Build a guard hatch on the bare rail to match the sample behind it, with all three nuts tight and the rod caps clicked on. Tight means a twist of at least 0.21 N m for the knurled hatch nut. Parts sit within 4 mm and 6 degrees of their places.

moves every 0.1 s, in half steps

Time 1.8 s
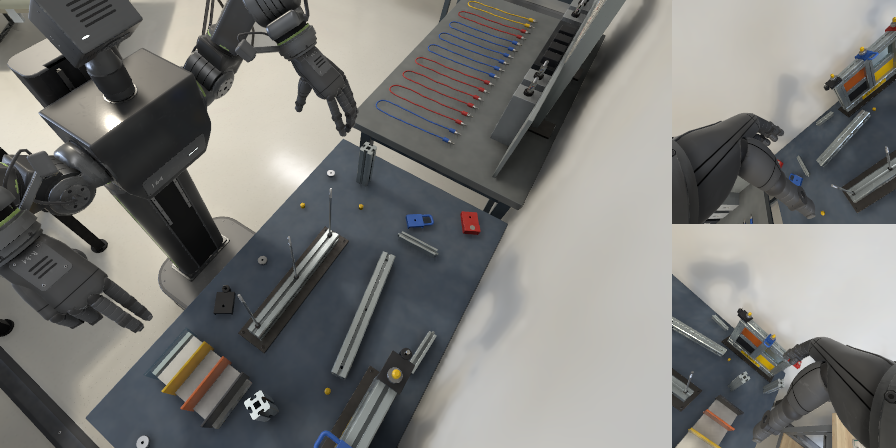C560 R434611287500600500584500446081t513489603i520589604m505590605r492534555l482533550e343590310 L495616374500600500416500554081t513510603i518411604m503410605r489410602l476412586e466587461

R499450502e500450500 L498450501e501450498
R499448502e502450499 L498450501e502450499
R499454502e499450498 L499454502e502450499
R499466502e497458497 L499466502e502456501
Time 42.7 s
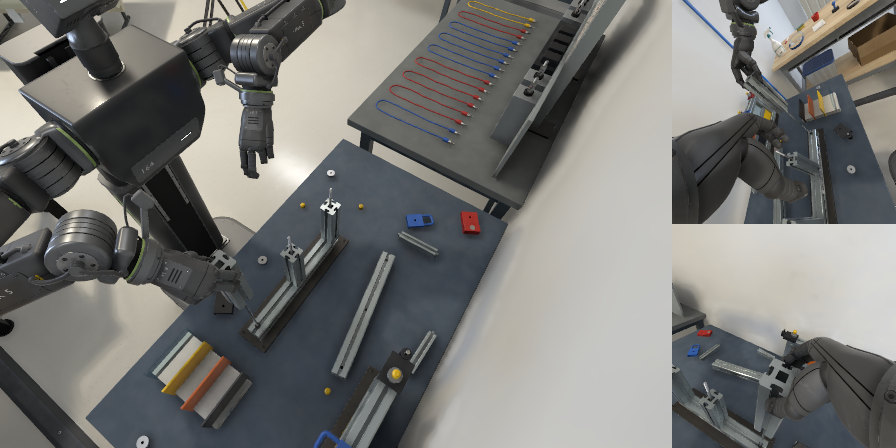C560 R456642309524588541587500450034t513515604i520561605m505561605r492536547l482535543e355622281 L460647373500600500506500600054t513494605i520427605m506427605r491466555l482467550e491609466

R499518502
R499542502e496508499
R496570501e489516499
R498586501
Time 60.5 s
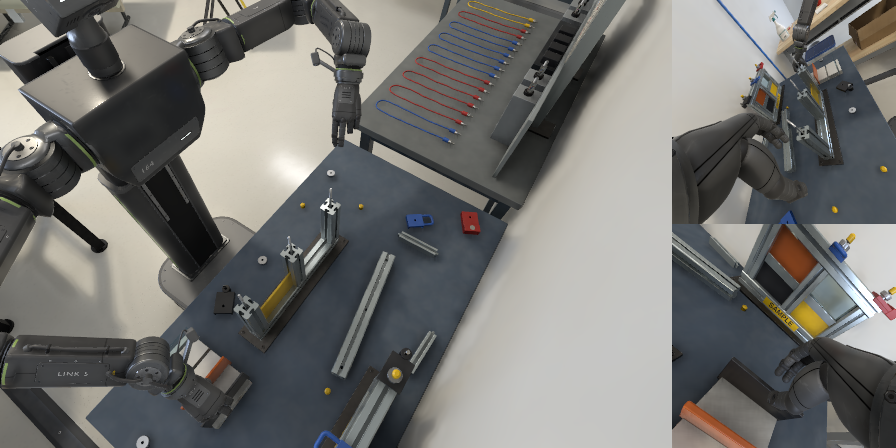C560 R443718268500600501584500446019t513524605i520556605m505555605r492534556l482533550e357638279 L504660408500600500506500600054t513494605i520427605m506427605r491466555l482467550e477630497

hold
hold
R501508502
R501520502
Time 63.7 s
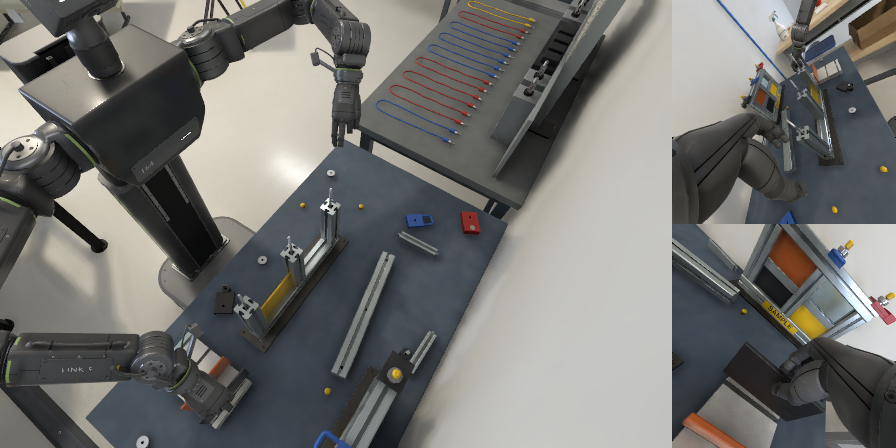C560 R445714270500600500583500444003t513534604i518549605m504549604r492534556l482533550e358638279 L504660408500600500506500600054t513494605i520427605m506427605r491466555l482467550e477630497

R554394566500508500500e537462498
R563392578500508500500e551460498
R569394589e569456501
R572400594
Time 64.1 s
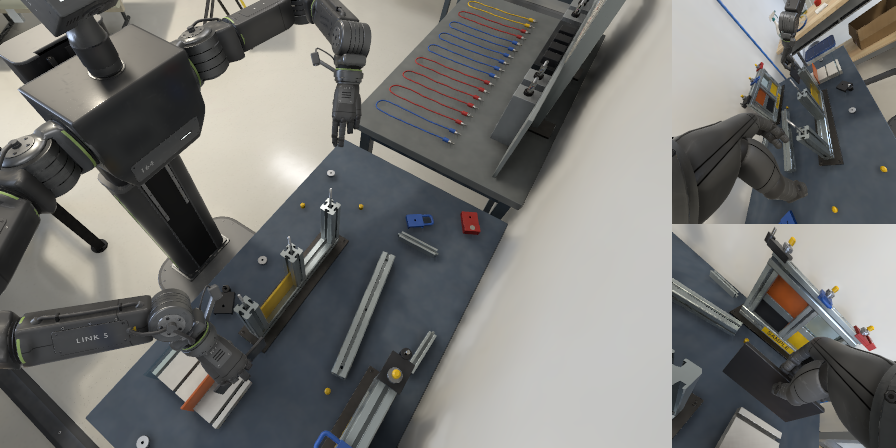C560 R457695284500600500581500441003t513534604i518549605m504549604r492534556l482533550e366631279 L504660408500600500506500600054t513494605i520427605m506427605r491466555l482467550e477630497

R576406599
R577414603502496499500
R576426609502490499500e601458526
R578436613500484500500e603460533
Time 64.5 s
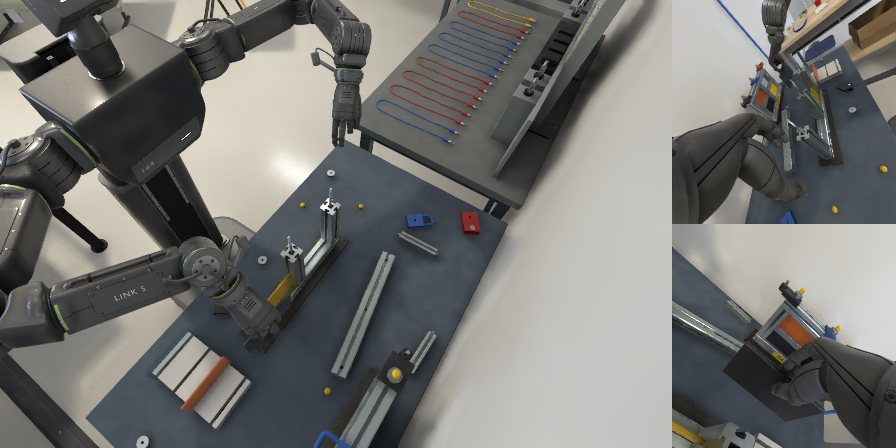C560 R471680303500600500583500444003t513534604i518549605m504549604r492534556l482533550e382623282 L504660408500600500506500600054t513494605i520427605m506427605r491466555l482467550e477630497

R577450620500478500500e606462543
R577460626500472500500
R574472631500470500500
R569482634502470499500
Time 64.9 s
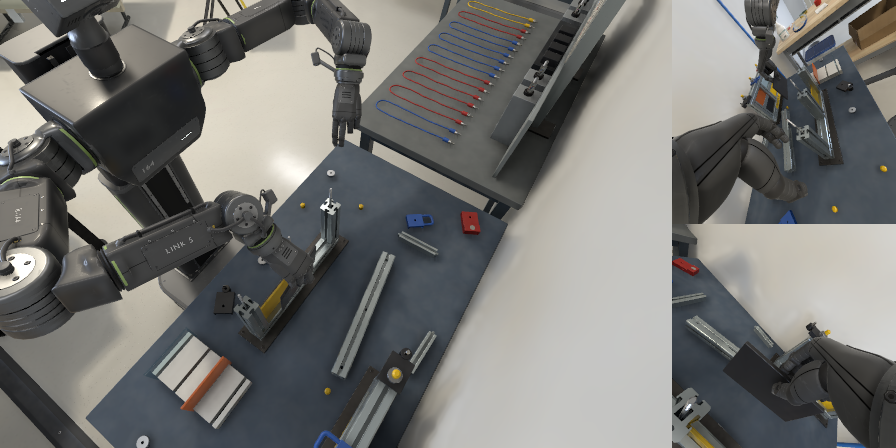C560 R486674326499600499591501458003t513534604i518549605m504549604r492534556l482533550e401618290 L504660408500600500506500600054t513494605i520427605m506427605r491466555l482467550e477630497

R560490639502474499500e596494567
R545494639501482498500e589492573
R519492634501502498500e579472582
R492492619501524498500e565448590
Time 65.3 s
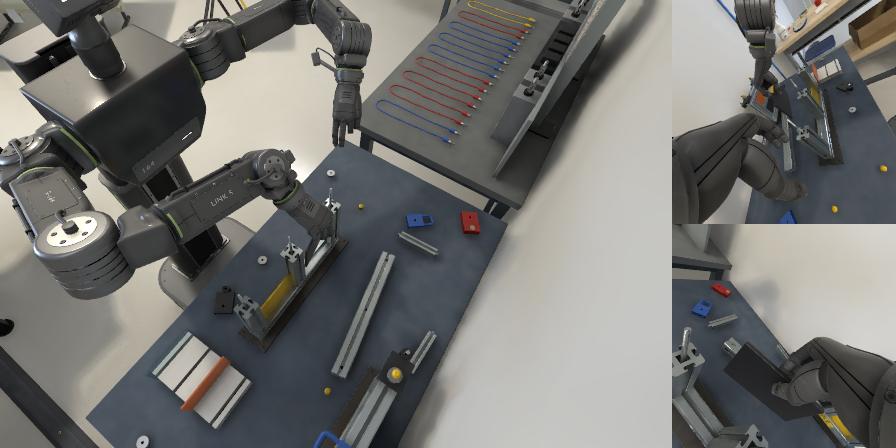C560 R493673351499600500593501464003t513534604i518549605m504549604r492534556l482533550e417615303 L504660408500600500506500600054t513494605i520427605m506427605r491466555l482467550e477630497

R473498589499538498500e547438585
R468506555499540498500e530446570
R475506524500526500500e516470541
R485504506500512500500e507488519
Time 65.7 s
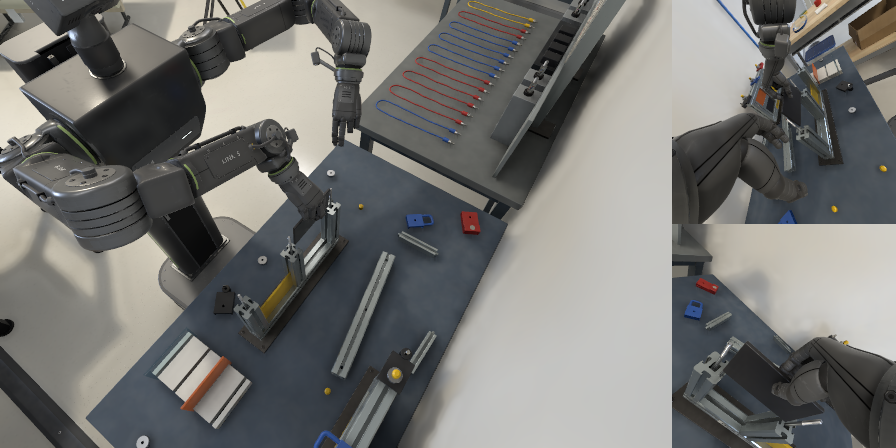C560 R489673360500600500584500446003t513534604i518549605m504549604r492534556l482533550e424606316 L504660409500600500506500600054t513494605i520427605m506427605r491466555l482467550e477630497

hold
R498498499
hold
hold
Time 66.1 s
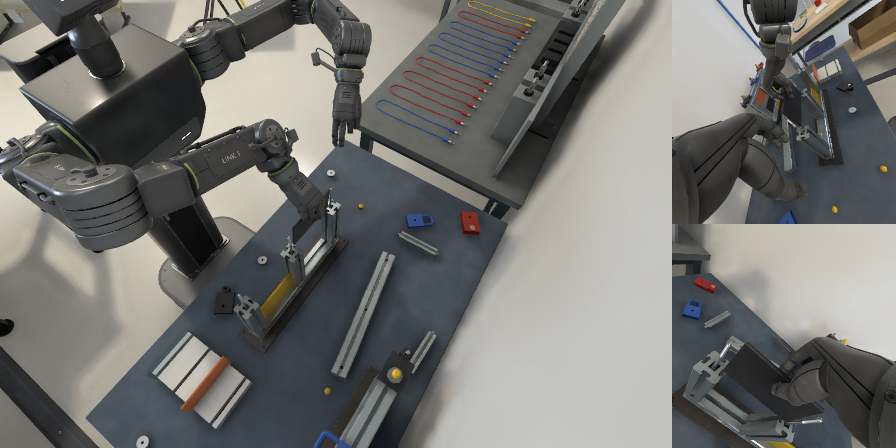C560 R489673360500600500584500445003t513534604i518549605m504549604r492534556l482533550e424605316 L504660408500600500506500600054t513494605i520427605m506427605r491466555l482467550e477630497

hold
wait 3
R496498499
R494500500
hold
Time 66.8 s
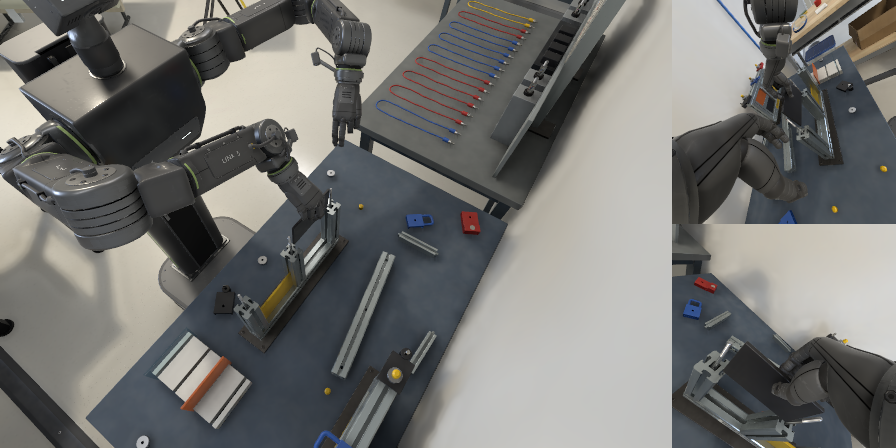C560 R488674360500600500584500445003t513534604i518549605m504549604r492534556l482533550e424605316 L504660408500600500506500600054t513494605i520427605m506427605r491466555l482467550e477630497

hold
hold
R493500498504500491500e494490500
R491502496505500482500e487480497
R491504496505500482500e487482497
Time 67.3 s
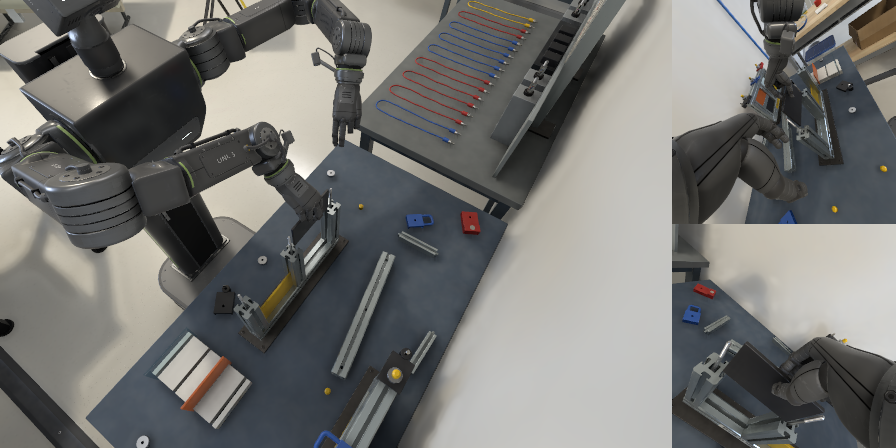C560 R488674360506600502583496445003t513534604i518549605m504549604r492534556l482533550e423603316 L504660408500600500506500600054t513494605i520427605m506427605r491466555l482467550e477630497

R491506498503500489500e493490498
R496512499
R498516499
R497516497
